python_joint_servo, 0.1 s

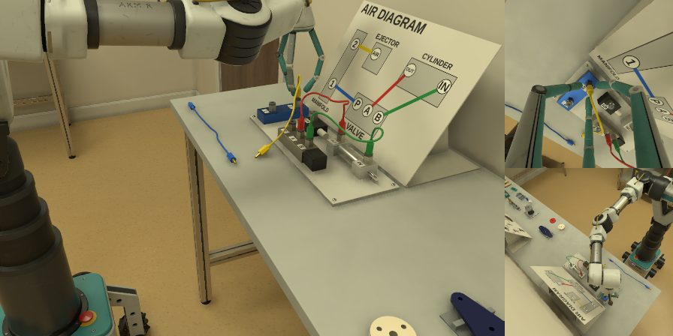R joints 85 6 -63 51 -119 104 -66, 689 17 79, 2 -7 -100, 25 -97 7, 31, tips 0 -21 200, 19 11 199, -19 11 199. Torso joints 280. Base. Camera 162 -897 494, 35 78 -52, 91 -41 0
arm.servo_j([1.485, 0.106, -1.102, 0.885, -2.076, 1.813, -1.156])
arm.gripper.move(0.031)
arm.move_thumb(0.000, -0.021, 0.200)
arm.move_index(0.019, 0.011, 0.199)
arm.move_middle(-0.019, 0.011, 0.199)
torso.move(0.280)
base.move(0.000, 0.000, 0.000)

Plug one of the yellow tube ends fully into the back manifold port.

arm.servo_j([1.470, 0.132, -1.069, 0.893, -2.040, 1.796, -1.172])
arm.gripper.move(0.032)
arm.move_thumb(0.000, -0.022, 0.200)
